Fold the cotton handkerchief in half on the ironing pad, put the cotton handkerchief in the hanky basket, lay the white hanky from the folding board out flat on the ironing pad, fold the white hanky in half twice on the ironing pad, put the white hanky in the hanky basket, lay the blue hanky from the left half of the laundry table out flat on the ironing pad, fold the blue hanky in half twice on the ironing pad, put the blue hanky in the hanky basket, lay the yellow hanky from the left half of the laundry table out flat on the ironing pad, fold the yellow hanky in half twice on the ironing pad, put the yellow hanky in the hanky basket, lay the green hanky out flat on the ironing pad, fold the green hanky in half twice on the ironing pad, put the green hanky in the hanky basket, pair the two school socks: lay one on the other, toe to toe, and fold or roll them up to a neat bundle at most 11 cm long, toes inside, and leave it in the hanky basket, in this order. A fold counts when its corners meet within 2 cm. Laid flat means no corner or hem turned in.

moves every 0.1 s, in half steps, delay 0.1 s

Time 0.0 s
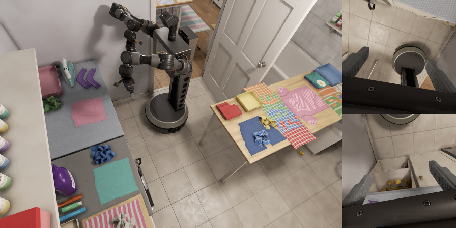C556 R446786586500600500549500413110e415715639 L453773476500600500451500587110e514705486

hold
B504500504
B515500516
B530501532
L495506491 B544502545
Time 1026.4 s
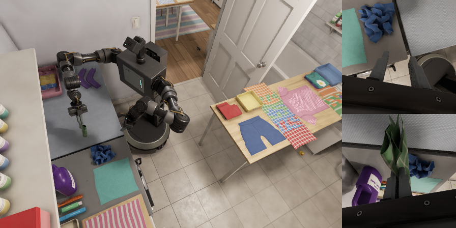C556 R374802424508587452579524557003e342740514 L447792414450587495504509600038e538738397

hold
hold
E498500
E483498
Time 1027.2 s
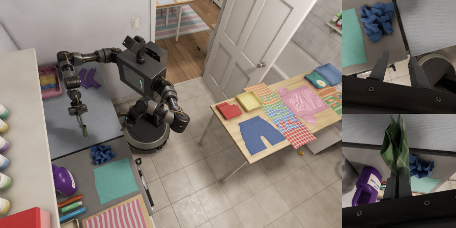C556 R374802425508587451578524557003e343740514 L447792415450587494504509600038e538738397

E375484
E391486
E421490
hold
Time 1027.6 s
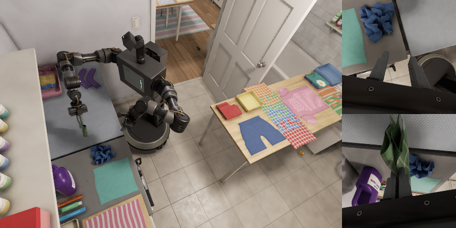C556 R374802425508587451578524557003e343740514 L447792415450587494504509600038e538738397

hold
hold
hold
hold
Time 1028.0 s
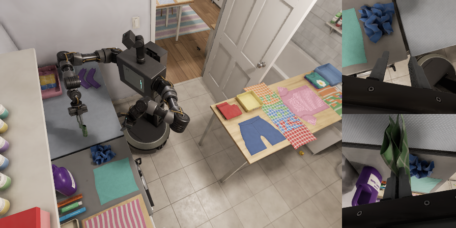C556 R374802425508587451578524557003e343740514 L447792415450587494504509600038e538738397

hold
hold
hold
hold
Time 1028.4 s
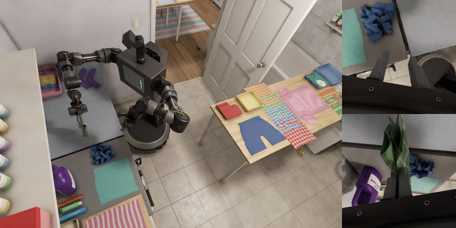C556 R374802425508587451578524557003e343740514 L447792415450587494504509600038e538738397

hold
hold
R485498517500506500500
R466496534500512502500
R444494552500518502500
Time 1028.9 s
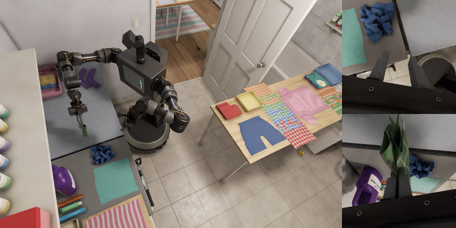C556 R372802426507587451580525555003e340740517 L447792414450587495504509600038e538738397

R433494566500520502500
R425492573500524502500
R427492573502524502500e467490574
R429492571502524502500
